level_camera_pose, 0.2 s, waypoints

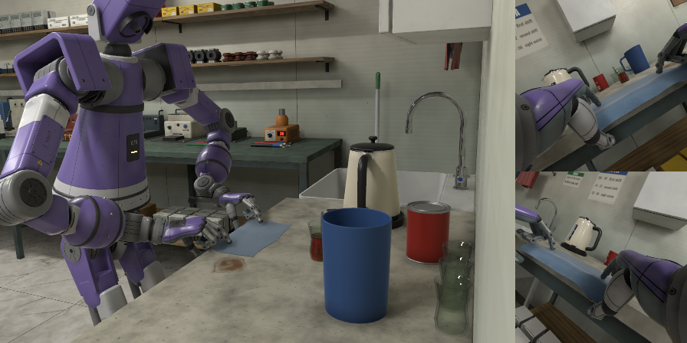R -120 422 1128, 64 75 15, 76 -64 -9, 41, tips 15 8 125, 15 85 126, 6 43 74, -10 40 66. L -36 424 1310, 42 76 -50, -64 64 43, 44, tips 15 -7 124, 15 -88 126, 6 -44 74, -10 -40 66. Camera 415, -1 20 98, 100 4 0
R470605532564575515576436491041t500500500i500500500m500500500r500500500 L491606577542576450436564543044t500500500i500500500m500500500r500500500

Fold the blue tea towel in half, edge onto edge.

R469605532564575515576436491036t500503500i500496500 L490605578542576450436564543037t500495500i500504500
